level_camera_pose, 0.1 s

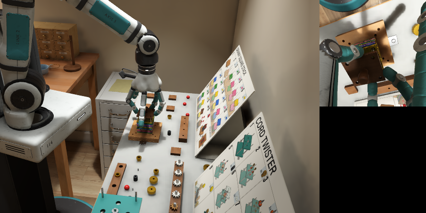R -33 565 974, 0 100 0, 98 0 18, 50, tips 0 -36 146, 100 -33 140, 15 20 146, -22 30 147, -100 -33 140. Base. Camera 658, 1 49 87, 100 -3 0
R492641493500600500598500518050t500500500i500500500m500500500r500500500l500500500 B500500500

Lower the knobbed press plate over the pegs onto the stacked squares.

R492641493500600499598500518034t500506498i501500500m498497498r504492498
